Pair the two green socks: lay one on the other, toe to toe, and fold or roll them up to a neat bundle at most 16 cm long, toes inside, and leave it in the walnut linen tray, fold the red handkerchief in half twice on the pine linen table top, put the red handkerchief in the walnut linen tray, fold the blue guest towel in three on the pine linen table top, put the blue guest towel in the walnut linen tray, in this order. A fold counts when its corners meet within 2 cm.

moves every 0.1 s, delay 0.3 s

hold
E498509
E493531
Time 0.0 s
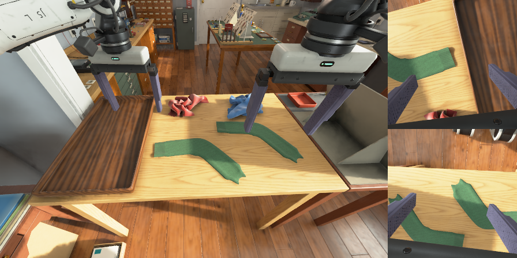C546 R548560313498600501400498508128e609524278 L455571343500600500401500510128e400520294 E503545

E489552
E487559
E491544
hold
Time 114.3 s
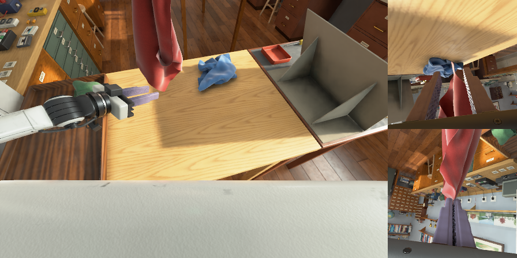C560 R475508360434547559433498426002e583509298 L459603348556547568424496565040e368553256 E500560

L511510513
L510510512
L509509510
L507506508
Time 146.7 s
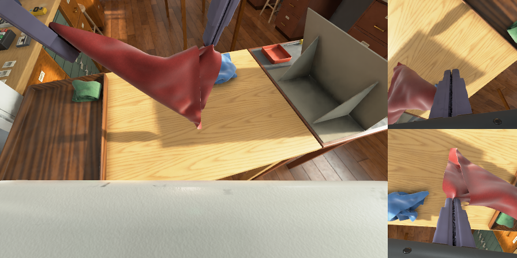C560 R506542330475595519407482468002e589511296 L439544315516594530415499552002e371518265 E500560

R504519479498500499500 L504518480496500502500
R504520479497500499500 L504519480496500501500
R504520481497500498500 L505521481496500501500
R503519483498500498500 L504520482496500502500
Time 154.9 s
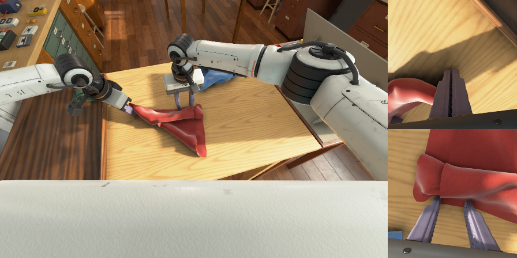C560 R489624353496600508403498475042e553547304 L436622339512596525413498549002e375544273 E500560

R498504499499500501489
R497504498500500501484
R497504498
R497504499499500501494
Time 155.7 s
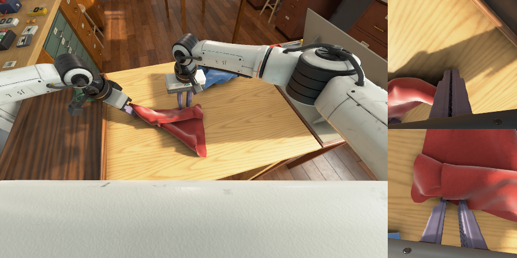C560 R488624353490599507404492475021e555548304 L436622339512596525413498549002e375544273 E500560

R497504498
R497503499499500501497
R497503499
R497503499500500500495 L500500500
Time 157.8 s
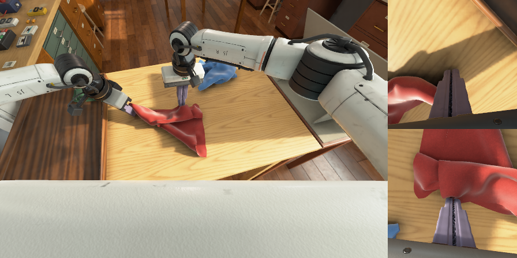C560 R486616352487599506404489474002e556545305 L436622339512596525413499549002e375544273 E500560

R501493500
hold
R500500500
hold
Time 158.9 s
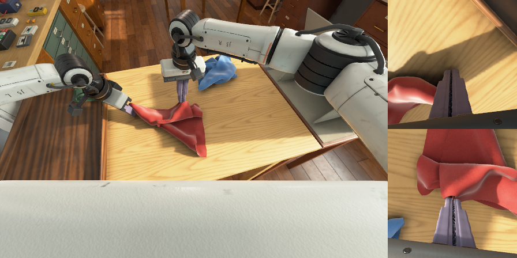C560 R486611352487599506404489474002e557542305 L436622339512596525413499549002e375544273 E500560

R503479496501500501500 L502480496
R504477495501500501500 L502477495
R504475494501500501500 L502475496501500500500
R504474495501500501500 L502475496501501500500
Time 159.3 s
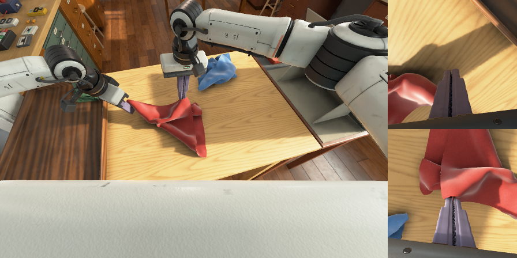C560 R487604350486599508404489474002e561538305 L436615338513596525413499550002e374541272 E500560

R503475495501500501500 L502475495
R503475495 L502474495500501499500
R503475494501500501500 L502475495
R504474495501500501500 L502476495
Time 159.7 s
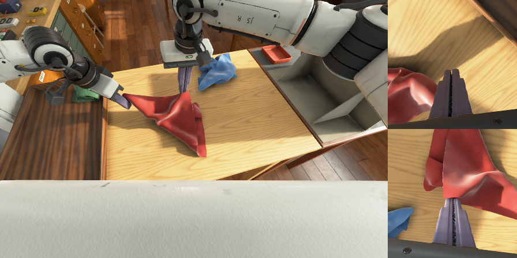C560 R489593348484598510404488474002e566533305 L437605336514596526414498551002e372538270 E500560

R504475495501500501500 L502476495501500500500
R504476495501500501500 L501476496
R503476494501500501500 L501477495500501500500
R503477494501500501500 L502476495500501500500
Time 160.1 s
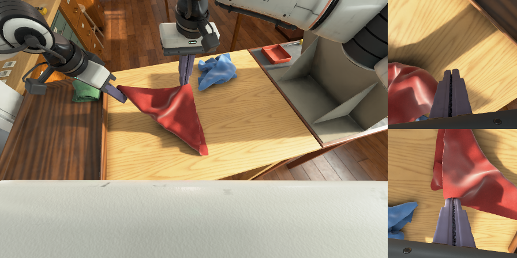C560 R490582346483598512405487473002e569528305 L438594333515595526414499552002e372535269 E500560

R504477493501500501500 L503475494e499488498
R504475493 L503474493500500499500
R504475493501499501500 L503473493500501499500
R502475493 L503473493
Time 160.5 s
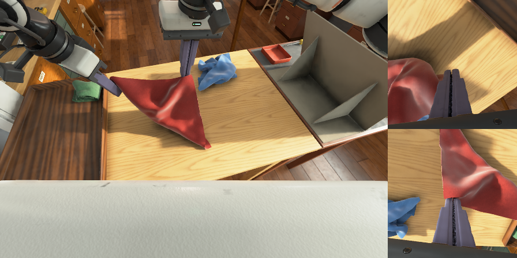C560 R492572343481597514405486473002e572523304 L439583331515595527415498552002e371532268 E500560

R503477493501500501500 L503474492
R503477494501500502500 L503475493501500500500
R503477494 L503476493501501500500
R504478493501500501500 L503477493
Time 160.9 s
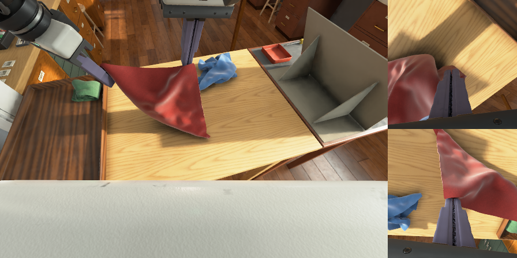C560 R493560340480597516405485472002e574517302 L440571328516595528415499553002e371526268 E500560

R503479493501500501500 L502479495
R502480493501500501500 L502481495500500500500
R502482494501500501500 L502484495501501499500
R502484495501500501500 L501488496
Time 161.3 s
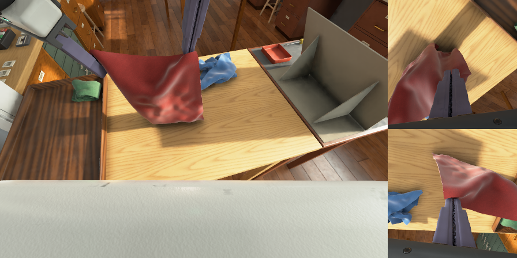C560 R495550337478596517406483472002e576513301 L441560325517594528416499554002e372523268 E500560

R501487496501500501500 L501491497
R501489497501500501500 L502494499
R501494498 L501497500
hold
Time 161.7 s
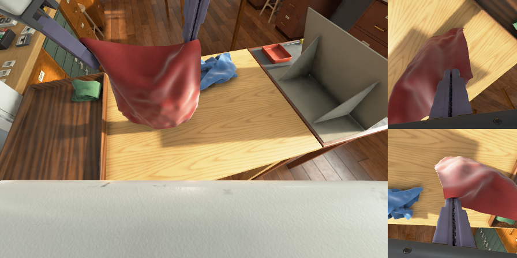C560 R496542334476595519406482471002e577509299 L442553323517594529416499555002e372521268 E500560

hold
hold
hold
hold
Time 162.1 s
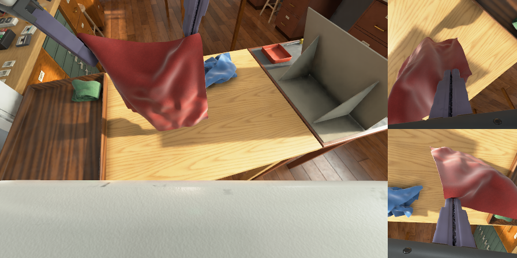C560 R496539333475595520406482471002e578508299 L442551322518594529416499555002e373520269 E500560

hold
hold
hold
hold
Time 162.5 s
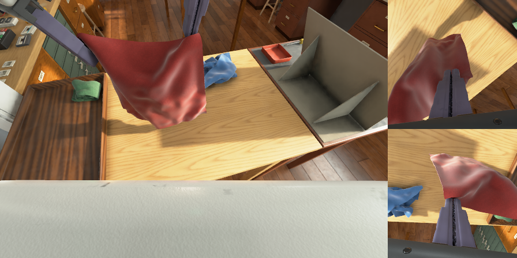C560 R496539333475595520406482471002e578508299 L442551322518594529416499555002e373520269 E500560

hold
hold
hold
hold
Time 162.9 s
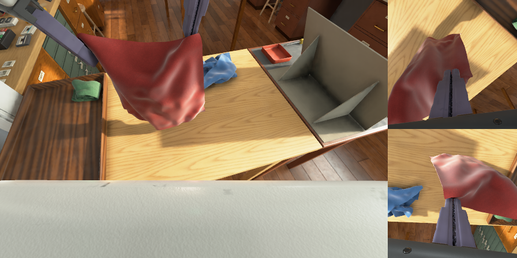C560 R496539333475595520406482471002e578508299 L442551322518594529416499555002e373520269 E500560

hold
hold
hold
hold
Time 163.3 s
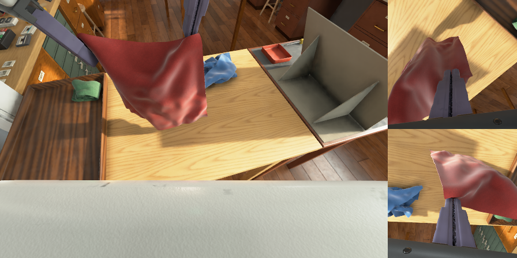C560 R496539333475595520406482471002e578508299 L442551322518594529416499555002e373520269 E500560

hold
hold
hold
hold
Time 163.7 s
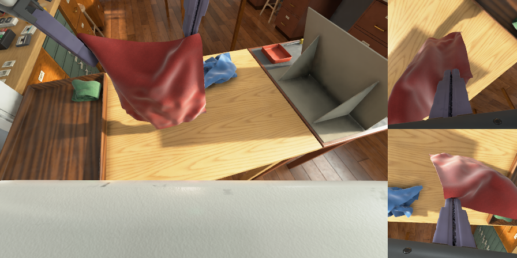C560 R496539333475595520406482471002e578508299 L442551322518594529416499555002e373520269 E500560

hold
hold
hold
hold
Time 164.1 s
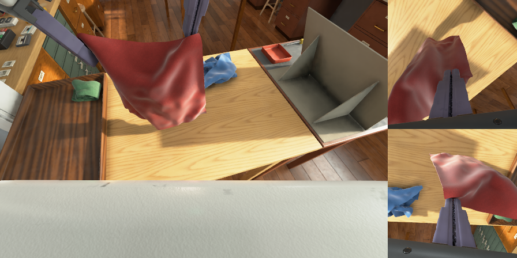C560 R496539333475595520406482471002e578508299 L442551322518594529416499555002e373520269 E500560

hold
R497500510501500500500 L497501509501498500500
R494500520502500500500 L492502518501496500500
R491502527502501500500 L489503526501495500500
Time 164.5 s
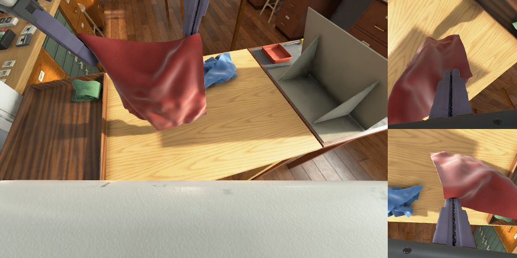C560 R496539333475595520406482471002e578508299 L442551322518594529416499555002e373520269 E500560

R488503531502501500500 L487503531501494499500
R487504535503501500500 L486504535501494499500e504499507
R487505538503501500500 L486504537502494500500
R487504538503502501500 L485504537502495500500
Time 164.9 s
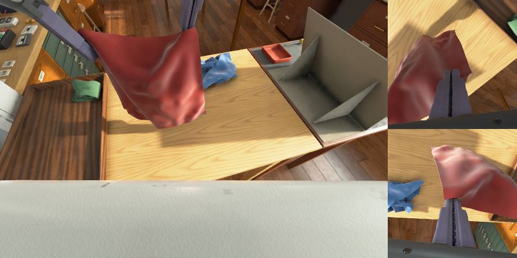C560 R494539341476595521406482471002e574508300 L439552329516594530414498551002e373520270 E500560

R488504536503502501500 L485504535502495500500
R489504532503501500500 L487504531501494500500
R490504527503501500500 L490504526501494500500
R493505520504501500500 L493505519502494500500
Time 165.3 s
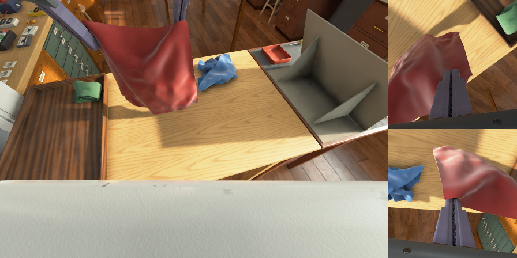C560 R489542356476594524405483472002e563509302 L433555345515593533410499543002e376522274 E500560

R496506513 L495506512502495500500
R499509505501501500500 L498509505500497500500
R500512499 L500512500
R501517495499500500500 L501516495499500501500
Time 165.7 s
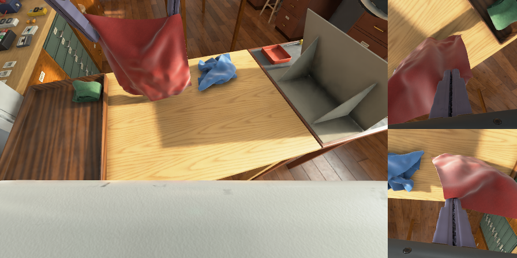C560 R485544368477593528405484473002e554510302 L429557356512593535407499536002e379522278 E500560

R501519492498500499500 L501519491
R502521490498500499500 L502521490498499500500
R502521489498500500500 L502521490498500500500
R502519487497500500500 L503519488497501501500
